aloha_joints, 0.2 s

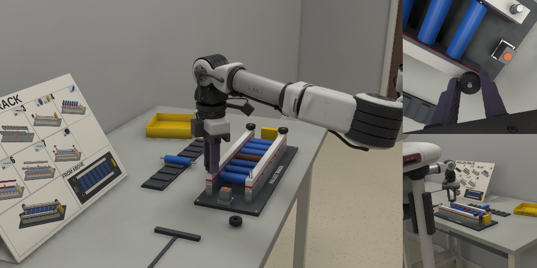R joints -55 100 82 99 78 96 117, 746 38 904, 0 -1 -100, -31 95 0, 27. Torso joints 530. Base. Camera 812 1077 1354, -4 -94 -34, -100 4 -1
[-0.960, 1.753, 1.430, 1.730, 1.363, 1.676, 2.038, 0.24, 0.530, 0.000, 0.000, 0.000]

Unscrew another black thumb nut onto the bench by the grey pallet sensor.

[-0.969, 1.789, 1.460, 1.734, 1.334, 1.637, 1.484, 0.00, 0.530, 0.000, 0.000, 0.000]
